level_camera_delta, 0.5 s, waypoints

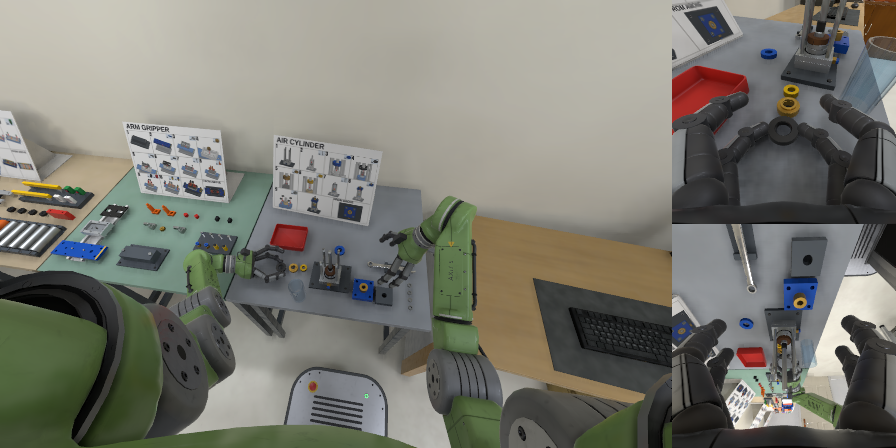R 152 646 333, -40 91 6, -14 0 -99, 119, tips 18 -68 146, 18 68 147, -18 68 147, -18 -68 147. L -198 793 392, 93 34 15, 16 0 -99, 74, tips 18 45 147, 18 -45 146, -18 -24 147, -18 23 147. Base. Camera 826, 0 81 59, 100 0 0

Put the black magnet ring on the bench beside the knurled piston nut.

R500500500t500500500i500500500m500500501r500501501 L499507500500500501500t500500500i500499500m500506498r500494498 B500500500
